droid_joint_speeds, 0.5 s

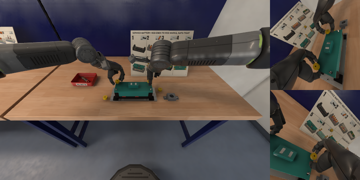R joints 130 26 -114 102 77 -69 85, 561 -83 86, 0 0 -100, 99 -11 0, 33, tips 16 23 124, 24 71 125, 6 71 125, -10 41 65, -21 39 59. L joints 126 39 -112 97 102 -47 12, 563 103 85, 0 0 -100, -71 70 0, 34, tips 15 -22 125, 24 -71 125, 6 -71 125, -10 -40 65, -22 -40 58. Torso joints 180. Base. Head 0 36. Camera 166 1 413, 70 0 -71, 0 -100 0

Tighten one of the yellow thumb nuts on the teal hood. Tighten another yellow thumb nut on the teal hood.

[-0.25, 0.35, 0.24, -0.15, 0.58, 0.60, -2.06, 0.64, 0.000, 0.000, 0.000, 0.000, 0.000, 0.000, 0.000, 0.000, 0.000, 0.000, 0.000, 0.000, 0.000, 0.000, 0.000, 0.20, -0.33, -0.16, 0.19, -0.74, -0.59, 2.17, 0.64, 0.000, 0.000, 0.000, 0.000, 0.000, 0.000, 0.000, 0.000, 0.000, 0.000, 0.000, 0.000, 0.002, 0.002, 0.004, 0.001, 0.000, 0.000, 0.000, 0.00, 0.00]
